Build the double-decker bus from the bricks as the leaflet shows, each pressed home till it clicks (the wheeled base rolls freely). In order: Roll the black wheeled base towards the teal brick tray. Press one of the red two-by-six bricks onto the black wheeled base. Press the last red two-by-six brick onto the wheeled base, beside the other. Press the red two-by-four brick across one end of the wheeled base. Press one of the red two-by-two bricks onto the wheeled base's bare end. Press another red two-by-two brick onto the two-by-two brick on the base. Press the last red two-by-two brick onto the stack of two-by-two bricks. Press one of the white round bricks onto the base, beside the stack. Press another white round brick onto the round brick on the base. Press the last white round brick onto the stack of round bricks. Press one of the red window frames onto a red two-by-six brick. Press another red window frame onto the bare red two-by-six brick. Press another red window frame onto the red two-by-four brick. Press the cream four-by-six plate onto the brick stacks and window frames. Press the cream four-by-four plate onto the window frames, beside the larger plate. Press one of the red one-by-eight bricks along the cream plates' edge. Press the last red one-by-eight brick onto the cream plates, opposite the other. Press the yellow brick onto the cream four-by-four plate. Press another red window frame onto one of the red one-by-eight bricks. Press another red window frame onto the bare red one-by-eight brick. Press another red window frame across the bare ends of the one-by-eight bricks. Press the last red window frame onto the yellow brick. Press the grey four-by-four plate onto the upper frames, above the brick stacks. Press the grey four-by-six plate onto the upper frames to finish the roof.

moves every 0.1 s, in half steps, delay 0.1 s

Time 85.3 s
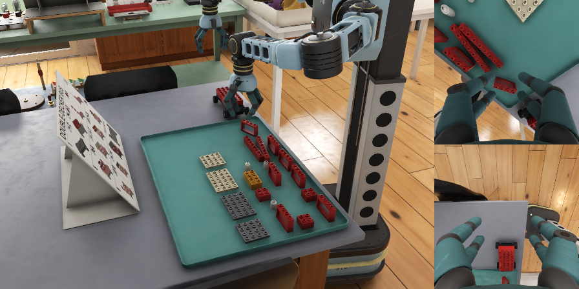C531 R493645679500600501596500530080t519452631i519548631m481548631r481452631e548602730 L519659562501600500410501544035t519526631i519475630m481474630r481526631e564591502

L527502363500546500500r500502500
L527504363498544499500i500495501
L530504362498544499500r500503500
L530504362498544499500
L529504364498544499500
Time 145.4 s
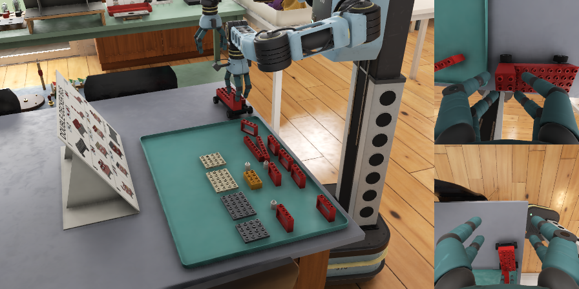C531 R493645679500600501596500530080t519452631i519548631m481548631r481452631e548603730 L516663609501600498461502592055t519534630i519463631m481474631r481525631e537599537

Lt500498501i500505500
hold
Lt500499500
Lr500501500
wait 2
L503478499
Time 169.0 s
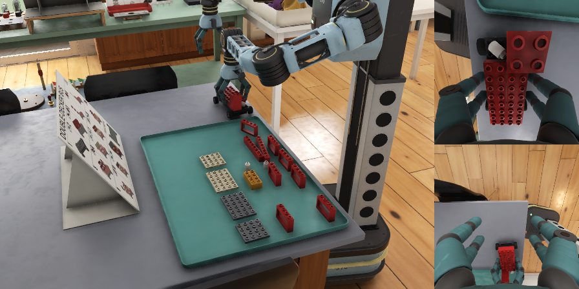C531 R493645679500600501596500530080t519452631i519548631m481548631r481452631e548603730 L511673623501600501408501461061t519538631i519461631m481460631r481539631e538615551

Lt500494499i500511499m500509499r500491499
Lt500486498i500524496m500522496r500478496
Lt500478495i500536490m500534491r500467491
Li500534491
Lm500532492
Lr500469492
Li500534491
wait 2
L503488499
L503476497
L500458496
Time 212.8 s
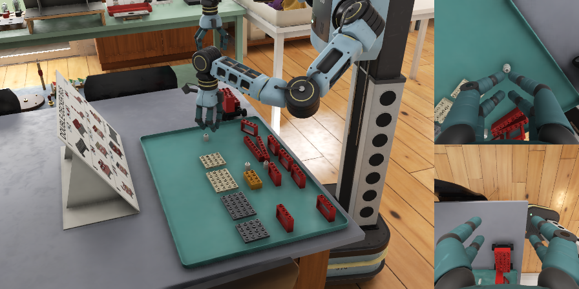C531 R493645679500600501596500530080t519452631i519548631m481548631r481452631e548603730 L492669562500600499544501590004t519510631i519490631m481490631r481510631e557628524

L505528498
L503524497
L503518499
L503510499
hold
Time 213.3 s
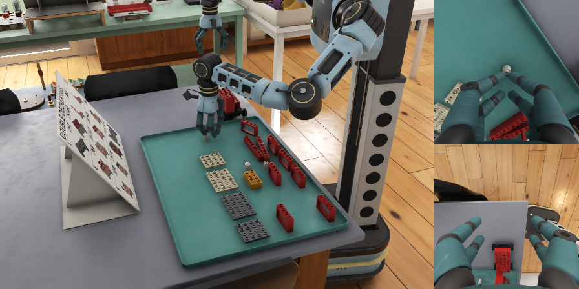C531 R493645679500600501596500530080t519452631i519548631m481548631r481452631e548603730 L493674561500600499544501590004t519510631i519490631m481490631r481510631e558629524

hold
hold
L500500500
L500502500
hold
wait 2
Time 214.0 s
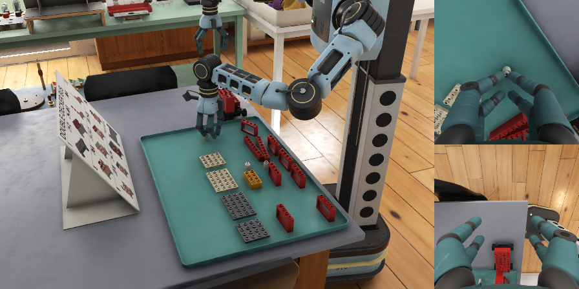C531 R493645679500600501596500530080t519452631i519548631m481548631r481452631e548603730 L493675561500600499544501590004t519510631i519490631m481490631r481510631e558629524

hold
L503500499
L503502499501500503500
hold
L503504497
L503504497
L503506499
L502506501
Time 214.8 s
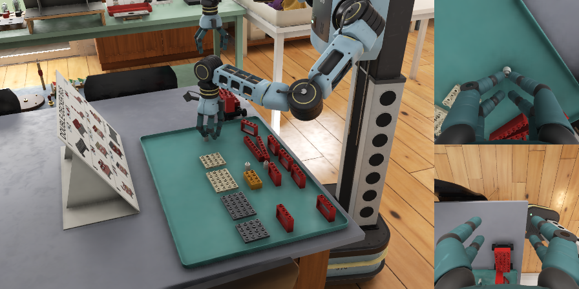C531 R493645679500600501596500530080t519452631i519548631m481548631r481452631e548603730 L493675561499600499544501590004t519510631i519490631m481490631r481510631e559630524

L502508501
hold
L503508499
L503508499
L503510499
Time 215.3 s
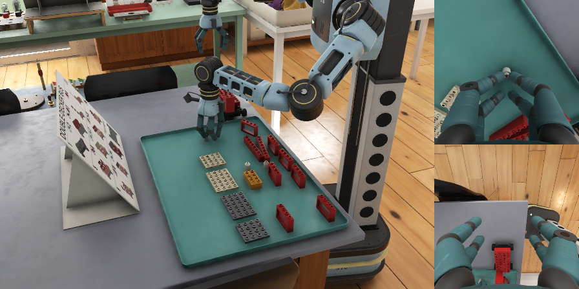C531 R493645679500600501596500530080t519452631i519548631m481548631r481452631e548603730 L493677561499600499544501590005t519510631i519489631m481490631r481510631e559630524

hold
L502508501
L502508501
L503508499i500502500
hold
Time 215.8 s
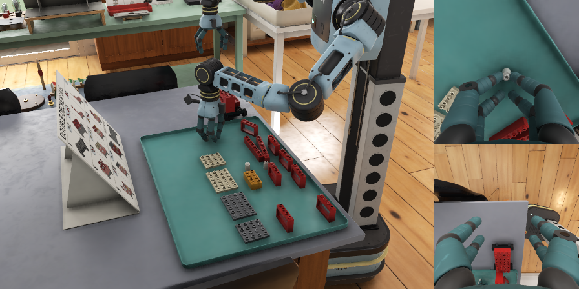C531 R493645679500600501596500530080t519452631i519548631m481548631r481452631e548603730 L493678562499600499544501590007t519511631i519488631m481490631r481510631e559630524

hold
hold
hold
L502480501
L502456501
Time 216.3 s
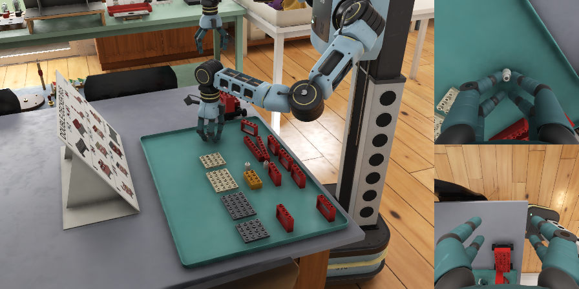C531 R493645679500600501596500530080t519452631i519548631m481548631r481452631e548603730 L493679561499600499544501590007t519511632i519488632m481490631r481510631e559630524

L500422500i500502499
L502398501e473456486
L513386515t500498499i500503499e468438479
L526392534i500503499e467426476
L545414560e469430482
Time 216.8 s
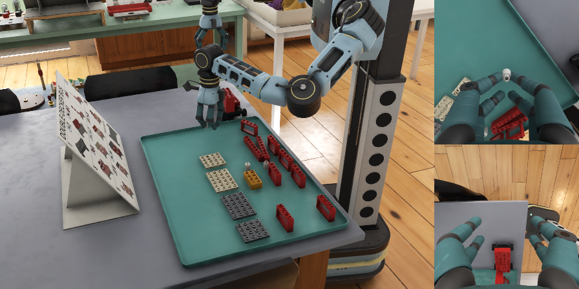C531 R493645679500600501596500530080t519452631i519548631m481548631r481452631e548603730 L493664562498600499544501590006t519511632i519488631m481490631r481510631e556625521

L559440579e469436490
L571462596e467442500
L577476603502500496500i500504499e466448511
L582482605e465462524
L582486605502498496500i500504498e463466534
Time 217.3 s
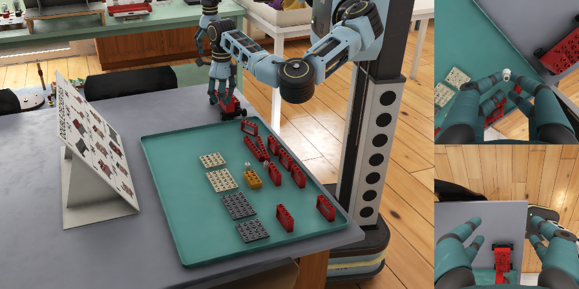C531 R493645679500600501596500530080t519452631i519548631m481548631r481452631e548603730 L504652577498600499544502590006t519511631i519489631m481490631r481510631e551612519

L582494605t500498499
L579506602i500504498
L567540585501500498500
L551572562t500497499
L530590536
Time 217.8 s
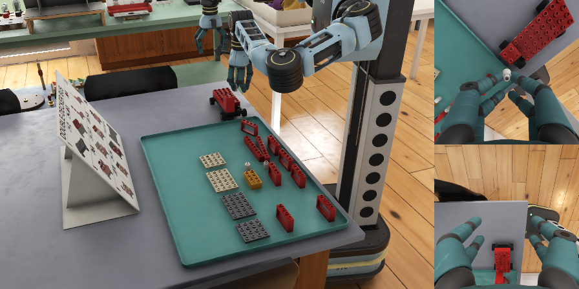C531 R493645679500600501596500530080t519452631i519548631m481548631r481452631e548603730 L519652598499600499543502590005t519511631i519489631m481490631r481510631e544610527

L516590514i500504499
L505572502
L503554497
L503532497
Li500505498
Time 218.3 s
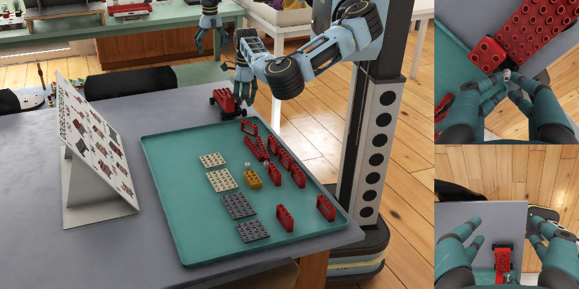C531 R493645679500600501596500530080t519452631i519548631m481548631r481452631e548603730 L523668602500600499543501590005t519511631i519489631m481490631r481510631e545616530

hold
hold
Li500505498
hold
L501500498
Lt499497500
